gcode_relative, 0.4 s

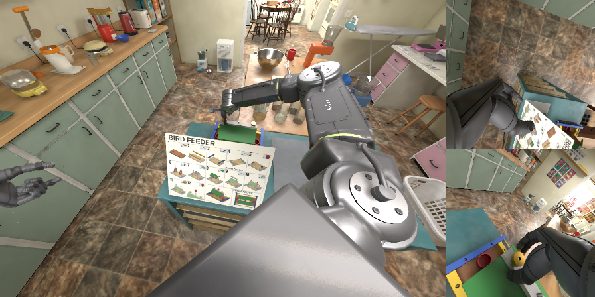R 598 -391 168, -1 -1 -100, 88 -48 -1, 42, tips 13 12 104, 20 66 105, 5 67 106, -8 34 56, -18 33 50. L 504 202 355, 22 -89 -40, 2 -41 91, 25, tips 13 -13 105, 13 -66 106, 6 -37 62, -8 -34 56, -18 -33 50. Base. Head -35 52. Camera 115 -44 684, 50 -35 -79, -57 -82 0

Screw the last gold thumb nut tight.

T1 G91 G1 X-0.8 Y-0.2 Z-0.2 A0.3 B0.4 C33.6 S42.4
T2 G91 G1 X0.0 Y0.0 Z0.0 A0.0 B0.0 C0.0 S25.4
